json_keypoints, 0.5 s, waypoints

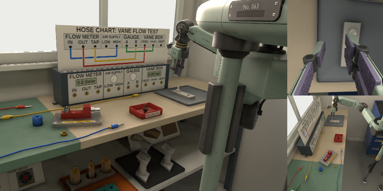R 818 -29 140, 25 1 -97, 46 -88 11, 34. Base. Camera -348 444 392, 92 -24 -30, -24 -97 5
{"arm": {"points": [787.7, -30.0, 256.2, 806.0, -5.1, 137.2, 830.4, -52.3, 143.1]}, "base": [0.0, 0.0, 0.000]}

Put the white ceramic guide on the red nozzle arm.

{"arm": {"points": [871.7, -79.6, 231.3, 864.9, -54.6, 111.1, 881.6, -105.5, 111.5]}, "base": [-0.5, -0.3, 0.000]}
